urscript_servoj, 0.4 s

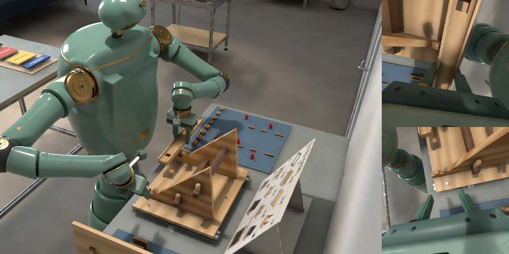R joints 36 84 -46 125 126 -77 -42, 325 -290 144, -4 50 -87, 100 8 0, 60. L joints 58 25 -78 133 115 -139 67, 273 73 108, 0 1 -100, -100 -7 0, 41. Torso joints 386. Base. Camera 914 -1027 1037, -40 72 -56, 87 49 2
servoj([0.6286, 1.4719, -0.8002, 2.1736, 2.2022, -1.3424, -0.7273]) # right
rq_move(117) # right
servoj([1.0186, 0.4444, -1.3528, 2.3165, 2.0116, -2.4286, 1.1631]) # left
rq_move(159) # left
set_torso([0.386])
set_base([0.000, 0.000, 0.0000])

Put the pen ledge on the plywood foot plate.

servoj([0.6275, 1.4725, -0.8006, 2.1734, 2.2023, -1.3399, -0.7296]) # right
servoj([1.0407, 0.1547, -1.3998, 2.0629, 1.9710, -2.4239, 1.1989]) # left
rq_move(252) # left
set_base([0.000, 0.000, -0.0001])
